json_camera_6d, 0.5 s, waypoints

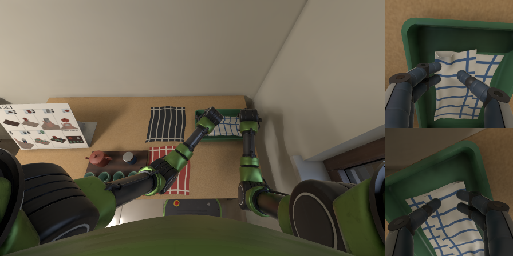R 309 -11 935, 11 46 88, -28 86 -42, 25, tips 0 -21 145, 12 21 146, -12 20 146. L 100 -11 935, 1 47 88, 3 -88 47, 25, tips 0 22 145, 12 -20 146, -12 -20 147. Base. Camera 1655, 0 -48 -88
{"right": {"position": [0.309, -0.011, 0.935], "rotation": [0.953, 0.201, -0.227, -0.282, 0.864, -0.418], "gripper": 0.025, "thumb": [0.000, -0.021, 0.145], "index": [0.012, 0.021, 0.146], "middle": [-0.012, 0.020, 0.146]}, "left": {"position": [0.100, -0.011, 0.935], "rotation": [-0.999, -0.020, 0.024, 0.029, -0.885, 0.465], "gripper": 0.025, "thumb": [0.000, 0.022, 0.145], "index": [0.012, -0.020, 0.146], "middle": [-0.012, -0.020, 0.147]}, "base": [0.000, 0.000, 0.000]}

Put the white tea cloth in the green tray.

{"right": {"position": [0.309, -0.024, 0.920], "rotation": [0.948, 0.214, -0.235, -0.300, 0.850, -0.434], "gripper": 0.026, "thumb": [0.000, -0.022, 0.145], "index": [0.012, 0.020, 0.146], "middle": [-0.012, 0.020, 0.146]}, "left": {"position": [0.100, -0.024, 0.919], "rotation": [-1.000, -0.021, 0.022, 0.029, -0.882, 0.470], "gripper": 0.025, "thumb": [0.000, 0.021, 0.145], "index": [0.012, -0.021, 0.146], "middle": [-0.012, -0.021, 0.147]}, "base": [0.000, 0.000, 0.000]}
